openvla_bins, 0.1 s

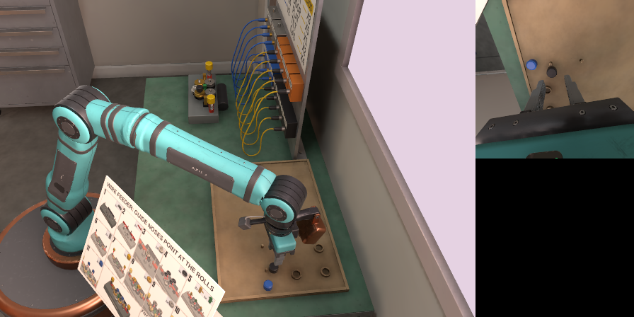R 98 245 1074, -2 70 71, -24 -70 68, 38. Base. Camera 1018, 2 -70 -71

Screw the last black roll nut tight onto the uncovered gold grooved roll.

128 129 129 128 128 128 88 128 128 128
